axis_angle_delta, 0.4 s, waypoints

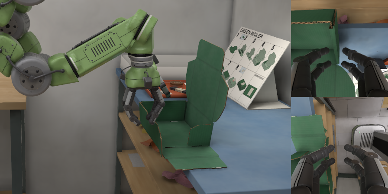R 387 -176 114, 7 0 -100, -100 0 -7, 22, tips 18 -19 147, 18 19 146, -18 19 147, -18 -19 147. L 517 126 95, 53 -3 -85, 5 100 0, 29, tips 19 14 146, 18 -31 145, -18 -28 146, -18 13 145. Base. Camera 94 -1412 531, 22 94 -27, 97 -22 5

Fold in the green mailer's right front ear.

right position: -1.0 -0.1 -3.4; rotation: -0.19 -0.26 -0.95 1.3; gripper: 2.3; thumb: 0.0 -0.1 0.0; index: 0.0 0.0 0.0; middle: 0.0 0.0 0.0; ring: 0.0 0.0 0.0
left position: 0.0 -1.6 3.2; rotation: 0.04 1.00 -0.06 8.0; gripper: 5.8; thumb: 0.0 1.7 0.1; index: 0.0 -1.2 0.1; middle: 0.0 -1.0 0.1; ring: 0.0 1.7 0.1
base: 0.0 0.0 0.0
